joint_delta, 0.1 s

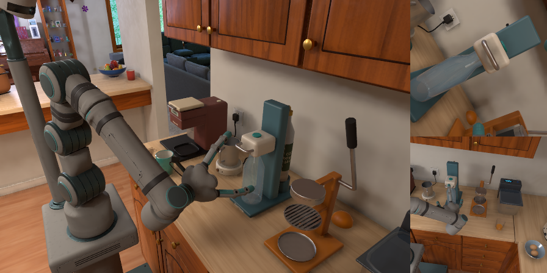R joints 68 -1 9 122 92 87 -69, 426 -253 1151, 95 31 0, 27 -82 50, 184, tips 0 -106 179, 91 52 179, -92 53 179. Camera -19 -846 1626, 47 76 -45, 85 -53 -1

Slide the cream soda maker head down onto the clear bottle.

done
